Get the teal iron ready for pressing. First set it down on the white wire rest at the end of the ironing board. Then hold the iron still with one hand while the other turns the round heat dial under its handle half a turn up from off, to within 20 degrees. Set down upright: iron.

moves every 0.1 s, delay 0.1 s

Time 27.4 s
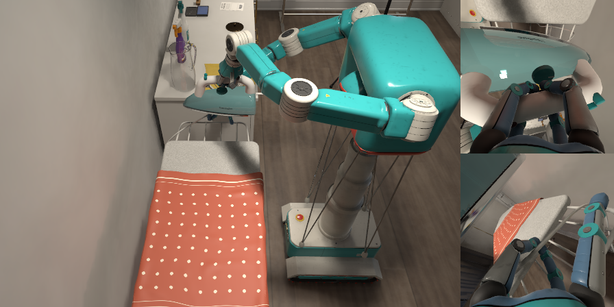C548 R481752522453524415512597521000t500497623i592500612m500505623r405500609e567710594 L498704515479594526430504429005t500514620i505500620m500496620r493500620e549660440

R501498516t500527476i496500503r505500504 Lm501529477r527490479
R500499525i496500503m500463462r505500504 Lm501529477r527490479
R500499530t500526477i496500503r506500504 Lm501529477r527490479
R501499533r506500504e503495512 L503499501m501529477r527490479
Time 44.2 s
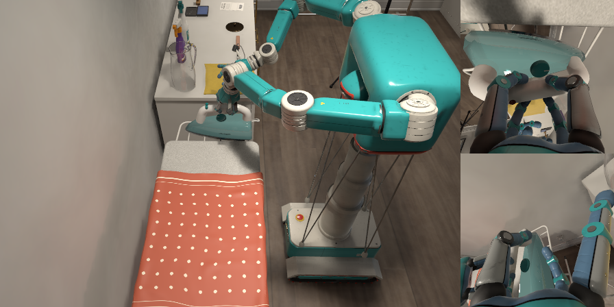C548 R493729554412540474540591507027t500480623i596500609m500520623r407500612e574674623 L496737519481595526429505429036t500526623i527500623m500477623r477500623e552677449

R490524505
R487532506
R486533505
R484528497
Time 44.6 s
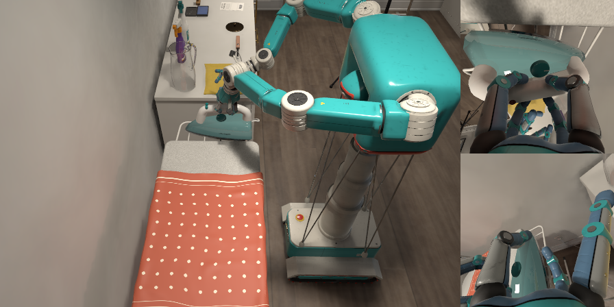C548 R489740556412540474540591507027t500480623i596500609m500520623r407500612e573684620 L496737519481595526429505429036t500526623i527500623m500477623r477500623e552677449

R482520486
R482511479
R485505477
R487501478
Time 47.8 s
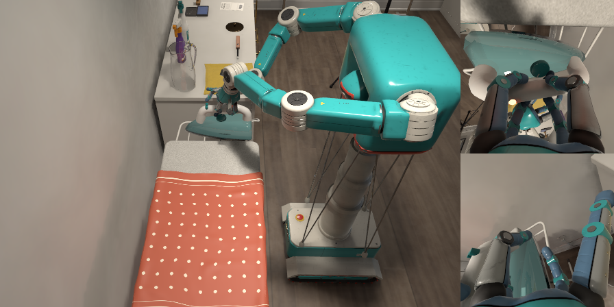C548 R481751543412539475540592503027t500480623i596500609m500520623r413500616e566693606 L496737519481595526429505429036t500526623i528500623m500477623r477500623e552677449

R514505506r488500489
R506500504r485500487
R499498503r483500484
R495492502r485500486
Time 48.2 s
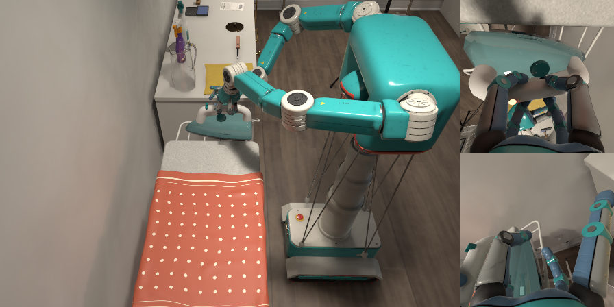C548 R484752548412540475540591505027t500480623i596500609m500520623r411500615e568692610 L496737519481595526430505429036t500526623i528500623m500477623r477500623e552677449

R495486503r487500487
R501487512r489500488
R507491520r496500496
R507495516r501500501
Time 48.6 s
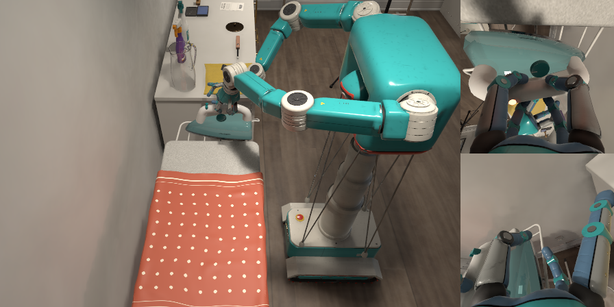C548 R482749550412540474540591507027t500480623i596500609m500520623r401500606e569689612 L496737519481595526429505429036t500526623i527500623m500477623r477500623e552677449

Rr503500503
Rr502500502
hold
R502498503 Lt500476488i466500481m500532481r532500480
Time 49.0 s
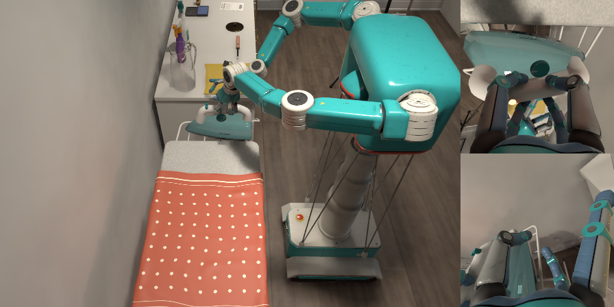C548 R484748554412540474540591507027t500480623i596500609m500520623r404500609e571688615 L496737519481595526429505429036t500526623i527500623m500477623r477500623e552677449

R507495511 Lt500491497i487500496m500512495r512500495
R514491521 Lt500501500i501500500m500499500r499500500
R521485527 Lt500502500i502500500m500498500r498500500
R526480528 L502497501t500500499i499500500m500501500r499500500
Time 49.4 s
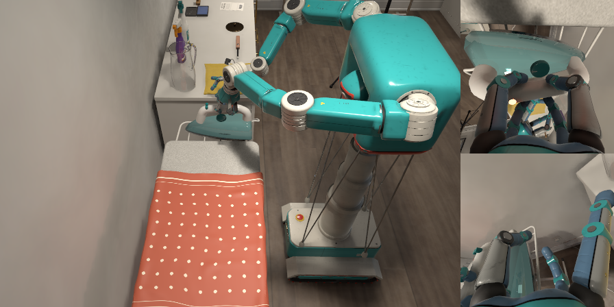C548 R487747558412540474540591507027t500480623i596500609m500520623r404500609e574687619 L496737519481595526430505429039t500527623i529500624m500475623r476500623e552677449

R530474525 L504488498t500501500i500500499m500500499r499500500
R532471521 L506477495t500503500i503500500m500496500r495500500
R528474516 L508468491t500513501i511500499m500484500r484500500
R521480511 L510465489t500505500i504500499m500493500r493500500
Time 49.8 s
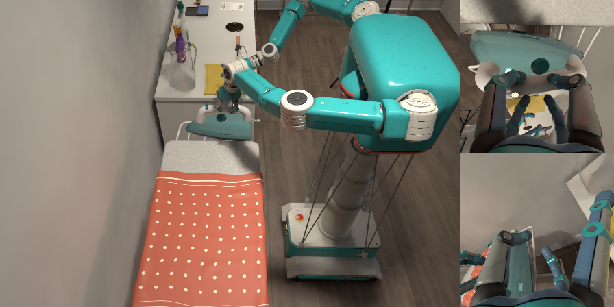C548 R500735570412540474540591507027t500480623i596500609m500520623r404500609e587675633 L498731518481595526429505429045t500531623i532500624m500473623r473500623e550673444

R511489506 L512462487t500509500i509500500m500489500r489500500
L514461486t500514500i513500500m500485500r485500500
L513467488t500522500i521500500m500477500r477500500
L511476491i517500500m500481500r480500500
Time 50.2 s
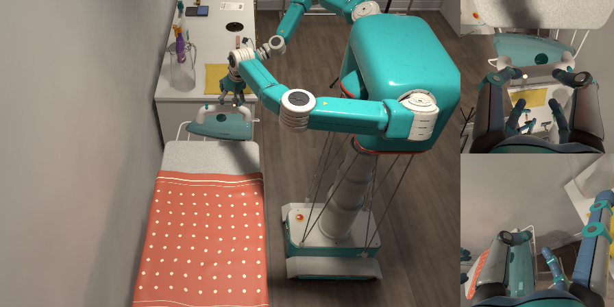C548 R504732572412540474540591507027t500480623i596500609m500520623r404500609e590672634 L503715512481595526430505429077t500546623i545500624m500456624r457500624e548664434

L507487496r488500499
hold
hold
hold
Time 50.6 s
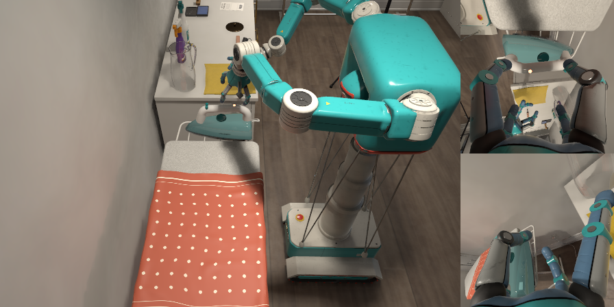C548 R504732572412540474540591507027t500480623i596500609m500520623r404500609e590672634 L505711511481595526430505429105t500559623i559500624m500442624r441500623e548663433

hold
hold
L500498500
L499498500
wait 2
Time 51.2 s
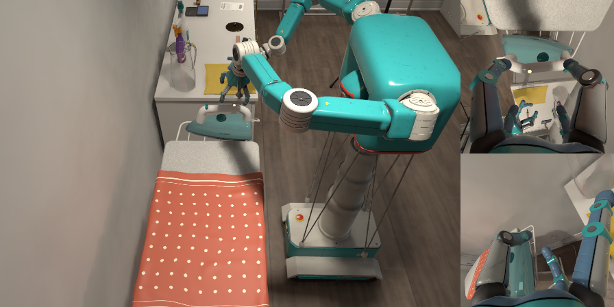C548 R504732572412540474540591507027t500480623i596500609m500520623r404500609e590673634 L504711511482595526430506429105t500559623i559500624m500441624r441500623e548663433

hold
hold
hold
hold
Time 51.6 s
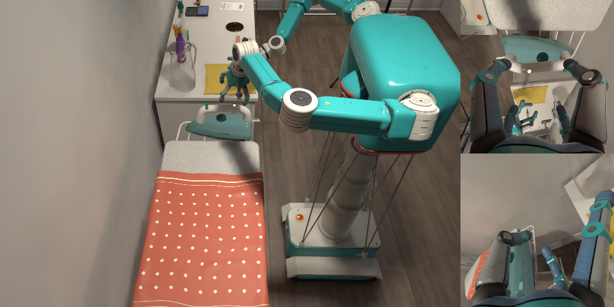C548 R504732572412540474540591507027t500480623i596500609m500520623r404500609e590673634 L504711511482595526430506429105t500559623i559500624m500441624r441500623e548663433

hold
hold
hold
hold
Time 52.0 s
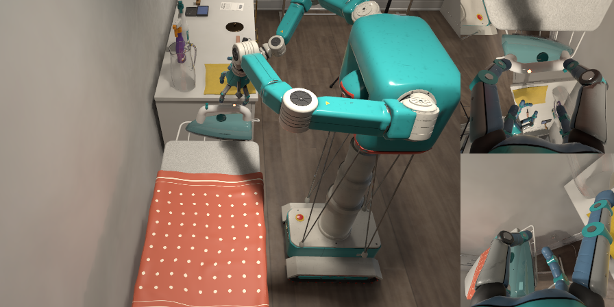C548 R504732572412540474540591507027t500480623i596500609m500520623r404500609e590673634 L504711511481595526430506429105t500559623i559500624m500441624r441500623e548663433

done
